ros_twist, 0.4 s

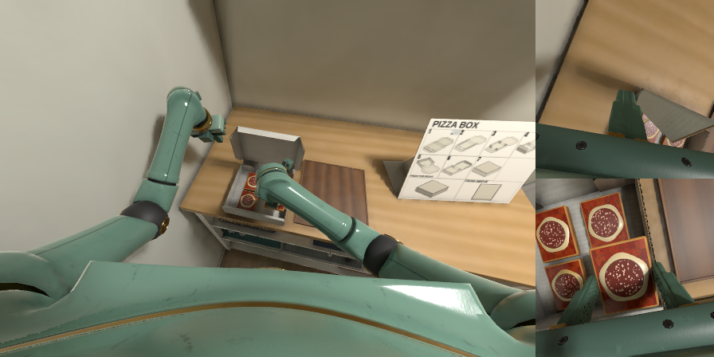R 380 -10 963, 30 -6 -95, -19 -98 1, 68. L 562 204 1052, 39 -13 -91, 1 -99 15, 0. Base. Camera 96 4 1513, 55 3 -83, 5 -100 0

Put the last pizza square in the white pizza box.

right_twist: {linear: {x: -0.004, y: 0.035, z: -0.084}, angular: {x: 0.00, y: 0.00, z: 0.00}}
right_gripper: {position: 0.065}
left_twist: {linear: {x: 0.000, y: 0.000, z: 0.000}, angular: {x: 0.00, y: 0.00, z: 0.00}}
left_gripper: {position: 0.000}
cmd_vel: {linear: {x: 0.000, y: 0.000}, angular: {z: 0.000}}
